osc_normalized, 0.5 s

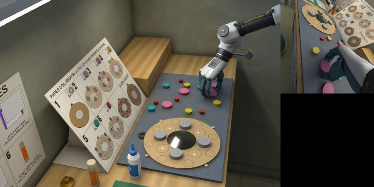R 305 -559 26, 3 3 -100, 78 63 5, 39, tips 15 13 125, 24 67 125, 6 67 125, -10 40 66, -21 39 60. Base. Camera 465 486 684, 10 -84 -53, -99 -8 -7

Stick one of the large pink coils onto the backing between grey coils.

[0.000, 0.000, 0.000, 0.000, 0.000, 0.000, 0.60, 0.012, 0.092, -0.013, -0.004, -0.040, -0.010, 0.000, -0.040, -0.016, 0.000, 0.000, -0.019, 0.008, 0.000, -0.016, 0.000, 0.000, 0.000]
